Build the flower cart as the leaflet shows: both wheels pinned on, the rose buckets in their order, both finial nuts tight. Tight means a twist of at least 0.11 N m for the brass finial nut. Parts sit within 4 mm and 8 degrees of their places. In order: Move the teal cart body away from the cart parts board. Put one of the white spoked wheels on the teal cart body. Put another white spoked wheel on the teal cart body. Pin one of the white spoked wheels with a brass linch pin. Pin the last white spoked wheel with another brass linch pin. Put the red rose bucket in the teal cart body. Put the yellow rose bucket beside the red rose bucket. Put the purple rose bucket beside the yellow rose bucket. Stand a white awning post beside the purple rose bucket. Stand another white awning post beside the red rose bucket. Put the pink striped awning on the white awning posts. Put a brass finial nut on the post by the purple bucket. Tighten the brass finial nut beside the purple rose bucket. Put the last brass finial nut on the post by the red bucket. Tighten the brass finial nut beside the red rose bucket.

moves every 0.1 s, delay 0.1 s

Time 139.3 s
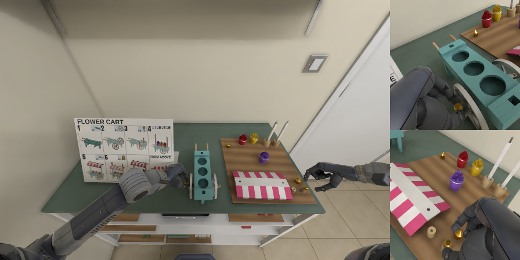C541 R618631318465593485460500592017t515524624i515569625m506544575r490540566l478539560e614603237 L490633320541591495477505403001t515464624i516441625m507455563r490457556l478458550e399618260 E500541

hold
L499501498
hold
L499500499
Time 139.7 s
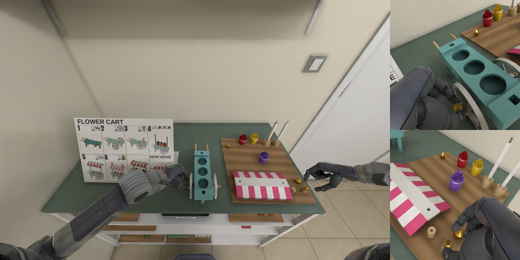C541 R618631318465593485460500592017t515524624i515569625m506544575r490540566l478539560e614603237 L490633320541591495478505403001t516464624i516441625m507455563r490457556l478458550e400618259 E500541

hold
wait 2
Lt501491497i502510497
Lt500497499i500503499
Lt500501500i500499500
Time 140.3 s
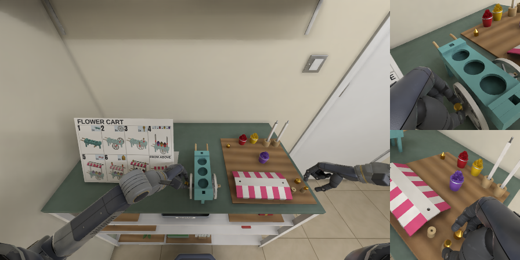C541 R618631318465593485460500592017t515524624i515569625m506544575r490540566l478539560e614603237 L490633320541591495478505403001t516464624i516441625m507455563r490457556l478458550e400618259 E500541

Lt500502500i499498500
Lt500503500i500497500
Lt500504500i499496500
Lt500507500i500494500m500499503r500502503l500502504
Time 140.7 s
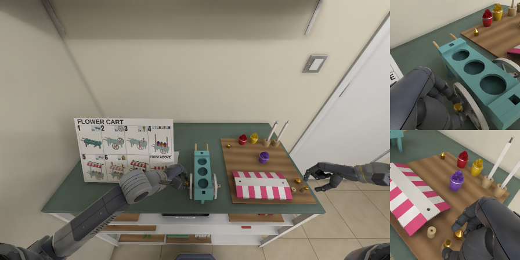C541 R618631318465593485460500592017t515524624i515569625m506544575r490540566l478539560e614603237 L490634320541591495478505403005t515467624i515438626m507455563r490457556l478458550e400618259 E500541

Lm500501504l500501503
Lm500501508r500502507l501502506
Lr500500504l501501502
Lm500499504r500500503l500500502
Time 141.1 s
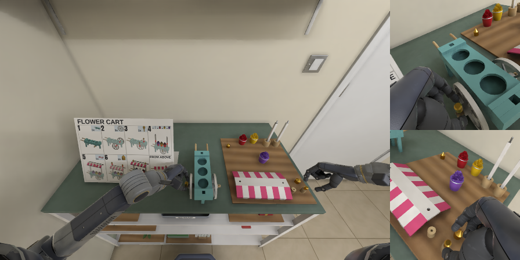C541 R618631318465593485460500592017t515524624i515569625m506544575r490540566l478539560e614603237 L490634320541591495478505403014t515473624i515433626m507456567r490459560l478460554e400618259 E500541

Lm500500502r500500502l500500502
Lm500500502r500500502
Lr500500502
Lm499500502r500500502l500500502
hold
L499499499m500500501r500501501
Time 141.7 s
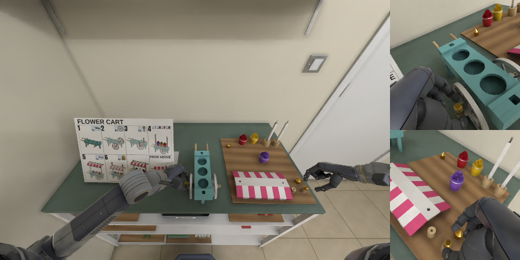C541 R618631318465593485460500592017t515524624i515569625m506544575r490540566l478539560e614603237 L490634320541591495478505403014t515474624i515432626m506456573r490459565l478461559e400618259 E500541

L499497499
L498495499
L496494499
L495492499
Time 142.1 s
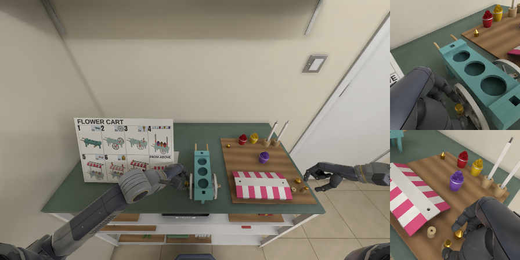C541 R618631318465593485460500592017t515524624i515569625m506544575r490540566l478539560e614603237 L489632320541591495478505403014t515474624i515432626m507456574r490460566l478460559e399618259 E500541

L494490499
L493489498
L491486497
L490484495e491490503
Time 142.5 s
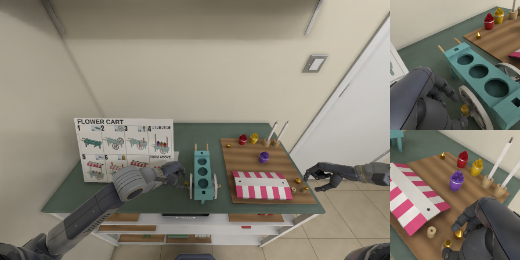C541 R618631318465593485460500592017t515524624i515569625m506544575r490540566l478539560e614603237 L487628319541591495478505403014t515474624i515432626m507456574r490460566l478460559e398617260 E500541

L490483495500501500500
L490484495500504500500
L490486495499507501500
L490489495498510501500
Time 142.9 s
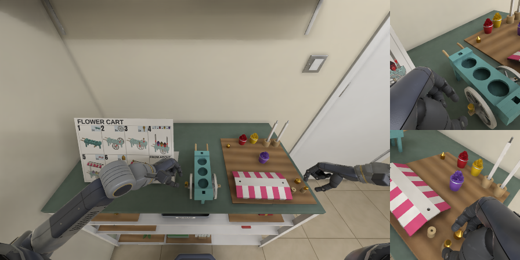C541 R618632318465593485460500592017t515524624i515569625m506544575r490540566l478539560e614603237 L482621317540591494474505404014t515474624i515432626m507456574r490460566l478460559e394612261 E500541

L491491495497512501500
L493493496497511501500
L495496497498509501500
L497498498499505500500
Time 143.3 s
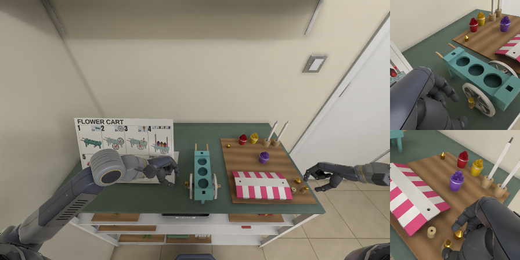C541 R618631318465593485460500592017t515524624i515569625m506544575r490540566l478539560e614603237 L479617315537592484459500409014t515474624i515432626m507456574r490460566l478460559e389606263 E500541

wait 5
L500500499
hold
hold
hold
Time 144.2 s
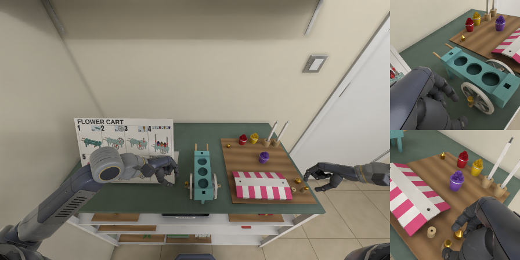C541 R618631318465593485460500592017t515524624i515569625m506544575r490540566l478539560e614603237 L479617315536591482456500410014t515474624i515432626m507456574r490460566l478460559e389605263 E500541

R499502499
R499505500
R499507500
R499509500
R499510501
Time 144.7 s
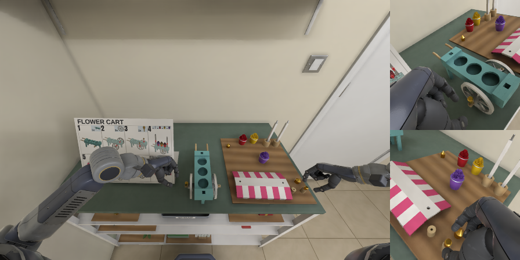C541 R618633318465593485460500592017t515524624i515569625m506544575r490540566l478539560e614604237 L479617315536591482456500410014t515474624i515432626m507456574r490460566l478460559e389606263 E500541

R499509501500499499500
R499508500
R499507500500500500500
R499505499
